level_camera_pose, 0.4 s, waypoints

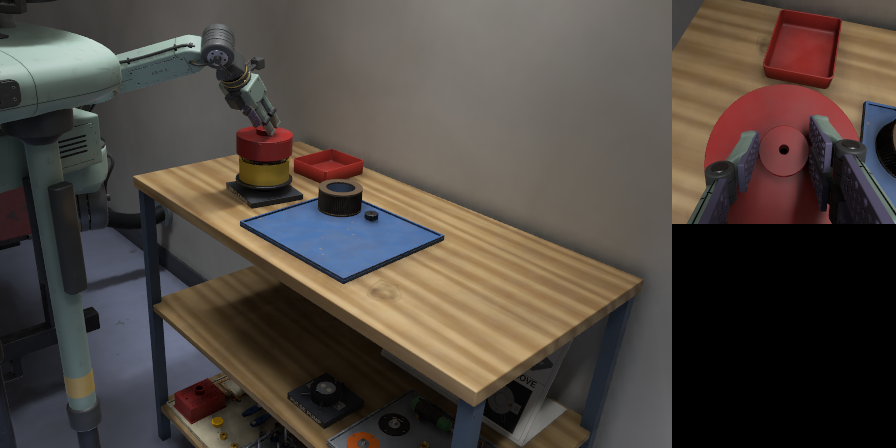R -150 423 1490, 33 79 52, 84 0 -54, 39. Base. Camera 607, 2 41 91, 100 -5 0
R462606622533579552584500446039 B500500500

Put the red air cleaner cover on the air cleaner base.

R462607623533579552584500446031
